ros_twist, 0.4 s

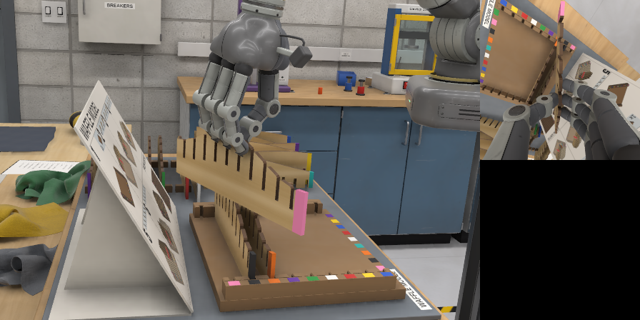R 448 557 242, 16 0 -99, 62 78 10, 0, tips 0 -13 175, 30 10 178, 0 10 177, -30 11 177. Base. Camera 275 1353 428, 19 -94 -27, -98 -21 5

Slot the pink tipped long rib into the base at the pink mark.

twist: {linear: {x: 0.060, y: -0.074, z: -0.020}, angular: {x: 0.00, y: -0.02, z: -0.71}}
gripper: {position: 0.000}
thumb: {thumb_x: 0.000, thumb_y: 0.000, thumb_z: 0.000}
index: {index_x: 0.000, index_y: 0.000, index_z: 0.000}
middle: {middle_x: 0.000, middle_y: 0.000, middle_z: 0.000}
ring: {ring_x: 0.000, ring_y: 0.000, ring_z: 0.000}
cmd_vel: {linear: {x: 0.000, y: 0.000}, angular: {z: 0.000}}
